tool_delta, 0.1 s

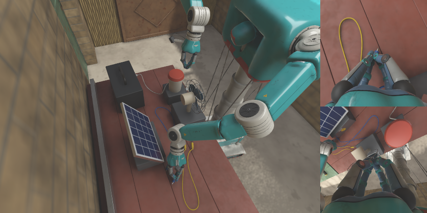R 119 544 639, -13 97 -22, 84 22 49, 0, tips 0 -4 123, 6 0 123, 0 4 123, -6 0 124. L 62 815 209, -3 79 -62, -74 -44 -52, 0, tips 0 2 123, 5 0 128, 0 -4 127, -16 0 123. Base. Camera 848, -1 80 60, 100 1 0

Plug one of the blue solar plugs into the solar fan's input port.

R500500500t500530474i461500459m500461459r540500458 L497496506500500500500t500471474i449500449m500550450r539500465 B500500500
